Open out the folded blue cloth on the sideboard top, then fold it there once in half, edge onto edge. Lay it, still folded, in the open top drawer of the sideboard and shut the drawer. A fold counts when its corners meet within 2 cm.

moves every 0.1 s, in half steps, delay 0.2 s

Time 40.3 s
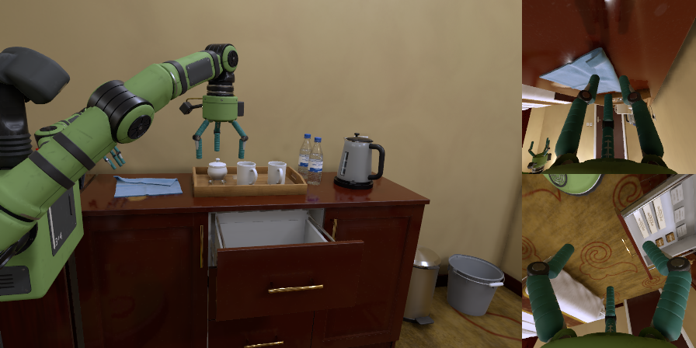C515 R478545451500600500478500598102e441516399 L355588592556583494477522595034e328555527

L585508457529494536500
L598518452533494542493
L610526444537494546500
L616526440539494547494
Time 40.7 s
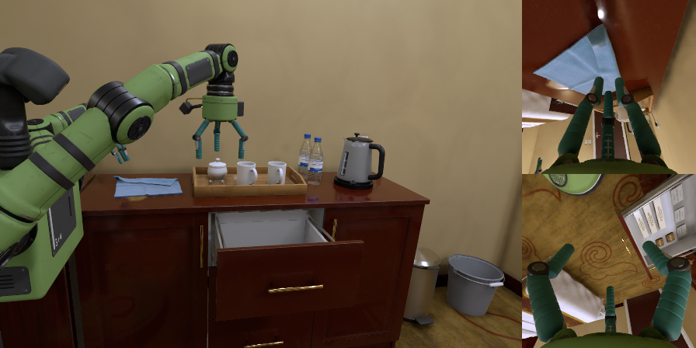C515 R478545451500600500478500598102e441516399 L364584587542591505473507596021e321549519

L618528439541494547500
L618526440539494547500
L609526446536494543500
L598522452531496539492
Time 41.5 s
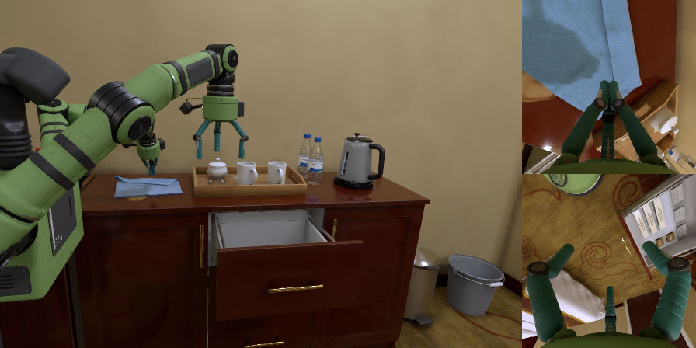C515 R478545451500600500478500598102e441516399 L399591570493589544476455586002e336533525

hold
hold
hold
L500504500
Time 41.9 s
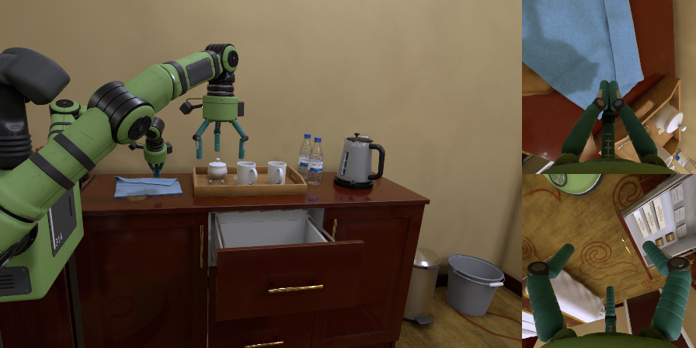C515 R478545451500600500478500598102e441516399 L403592568487587548478450584002e342534528

L499526508
L498552516
L496570531
L496568542
L493548549502500501500
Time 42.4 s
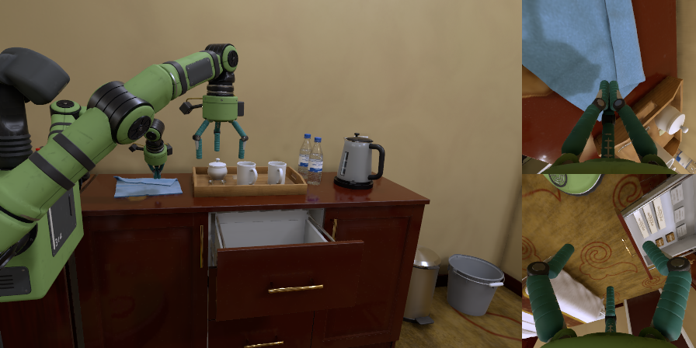C515 R478545451500600500478500598102e441516399 L403595569488587548478450584002e342535529

L490524550504502502500
L486508559506500502500
L485500567506500500500
L483500577506500500500
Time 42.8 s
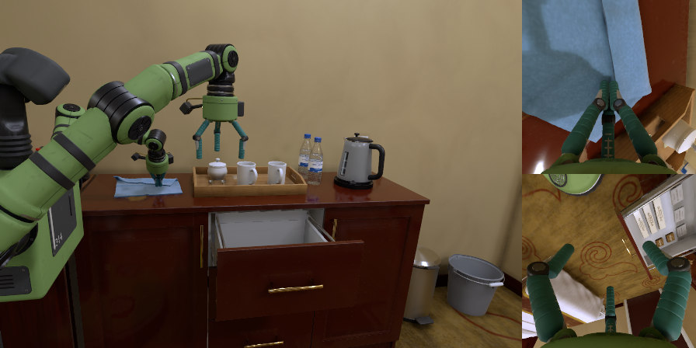C515 R478545451500600500478500598102e441516399 L402605576487587548478450584002e344538531

L484500580506500500500
L483500582508500501500
L484498580
L483498582507500503500
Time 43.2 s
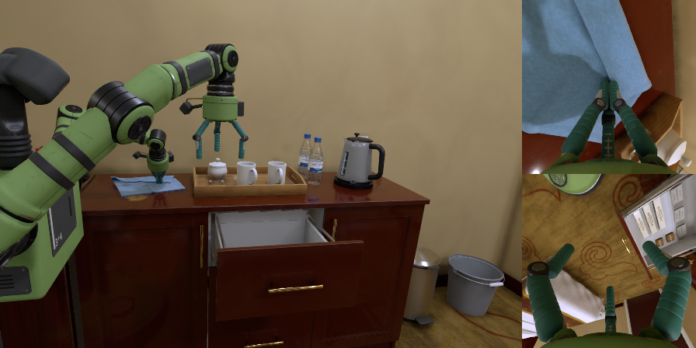C515 R478545451500600500478500598102e441516399 L399605588487585551478448582002e345539532

L482500581507500503500
L483500582
L482496579508500501500
L486482570
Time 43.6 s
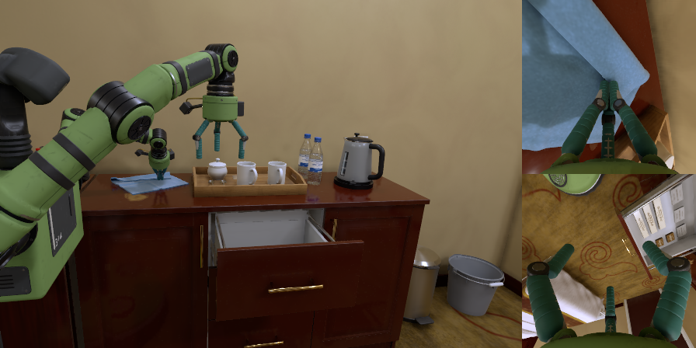C515 R478545451500600500478500598102e441516399 L396605601485583554479444580002e347542534

L489464558
L492446536
L496434514
L500432496
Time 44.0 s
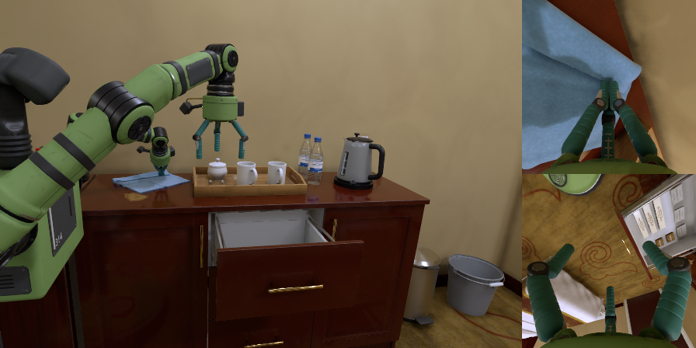C515 R478545451500600500478500598102e441516399 L394603613485581556479442579002e350545536

L502436486
L502450484
L502464486
L501478492
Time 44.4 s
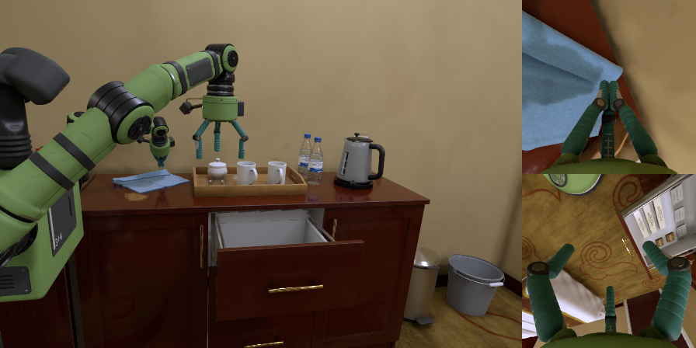C515 R478545451500600500478500598102e441516399 L393592614485581557479441578002e350544535

hold
hold
hold
L500500500
